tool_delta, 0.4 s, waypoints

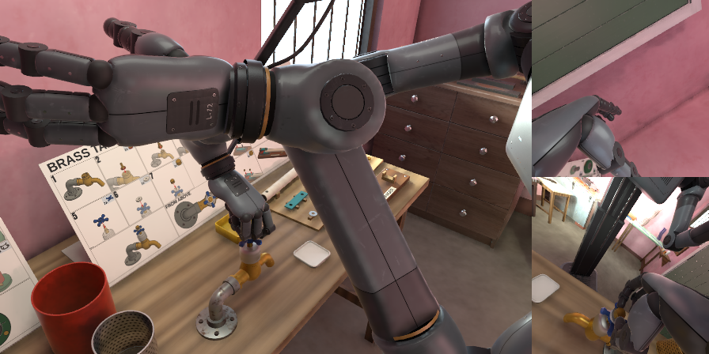R -30 552 634, 0 100 0, 73 0 -69, 6, tips 17 29 107, 25 58 109, 6 44 71, -13 40 64. L -159 97 330, -86 -17 49, 49 2 87, 96, tips 17 13 122, 29 -106 123, 6 -107 125, -18 -107 121. Base. Camera 721, 0 55 84, 100 0 0

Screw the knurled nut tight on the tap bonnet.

R500497499500500602494t501506498i499492497m500500495r500500496 L501502500500500500500 B500500500
